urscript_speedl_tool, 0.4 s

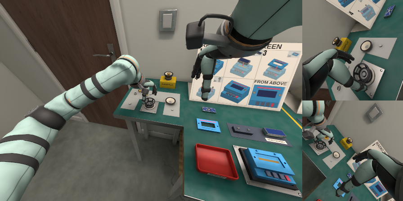R 121 148 223, 0 100 0, 10 0 99, 81, tips 13 -10 103, 18 89 104, 3 89 105. L -18 316 372, 0 100 0, -59 0 -81, 70, tips 12 2 105, 20 -80 106, 5 -81 106. Camera 390, -2 67 74, 100 3 0

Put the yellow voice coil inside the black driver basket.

speedl(in_tool([0.000, 0.000, 0.000, 0.00, 0.00, 0.00]), a=5) # right
rq_move(0) # right
set_thumb([0.000, 0.000, 0.000]) # right
set_index([0.000, 0.000, 0.000]) # right
set_middle([0.000, 0.000, 0.000]) # right
speedl(in_tool([-0.084, -0.063, -0.014, -0.04, 0.00, -0.16]), a=5) # left
rq_move(98) # left
set_thumb([0.000, -0.031, 0.000]) # left
set_index([0.000, 0.029, 0.000]) # left
set_middle([0.000, 0.029, 0.000]) # left
